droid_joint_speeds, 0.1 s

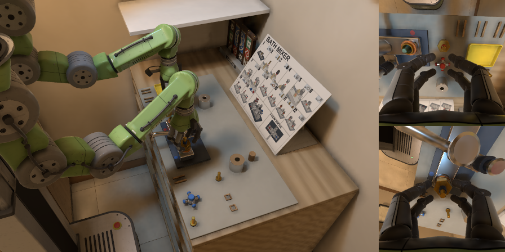R joints -23 3 37 72 121 147 121, 487 -25 103, 0 0 -100, 92 40 0, 37, tips 18 -26 147, 18 27 147, -18 26 147, -18 -27 147. L joints 3 -13 69 52 52 -137 -40, 505 218 125, 0 0 -100, -1 100 0, 23, tips 19 19 147, 18 -20 147, -18 -20 147, -18 20 147. Torso joints 842. Base. Camera 280 -682 896, 22 66 -72, 95 -32 0

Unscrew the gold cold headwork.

[-0.02, 0.25, -0.50, 0.28, -0.10, 0.11, 2.03, 0.71, 0.000, 0.015, 0.000, 0.000, -0.015, 0.000, 0.000, -0.015, 0.000, 0.000, 0.015, 0.000, 0.00, 0.00, 0.00, 0.00, 0.00, 0.00, 0.00, 0.81, 0.000, 0.000, 0.000, 0.000, 0.000, 0.000, 0.000, 0.000, 0.000, 0.000, 0.000, 0.000, 0.000, 0.000, 0.000, 0.00]
